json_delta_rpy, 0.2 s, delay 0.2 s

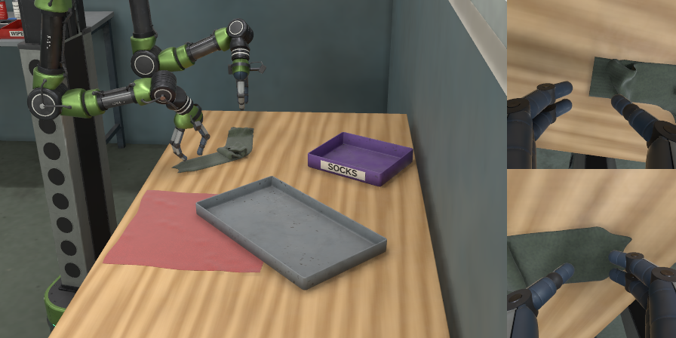R 368 -112 46, 0 0 -100, -67 -74 0, 40, tips 0 -29 145, 12 28 147, -12 28 146. L 429 214 100, 0 0 -100, 27 -96 0, 45, tips 0 32 146, 12 -30 147, -12 -30 147. Base. Camera 1128 -1854 877, -28 86 -43, 96 29 -3

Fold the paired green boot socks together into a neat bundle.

{"right": {"position": {"x": 3.6, "y": 4.4, "z": -2.2}, "grip": 0.24, "thumb": {"thumb_x": 0.0, "thumb_y": 2.7, "thumb_z": -1.0}, "index": {"index_x": 0.0, "index_y": -1.6, "index_z": -1.0}, "middle": {"middle_x": 0.0, "middle_y": -1.6, "middle_z": -1.0}}}
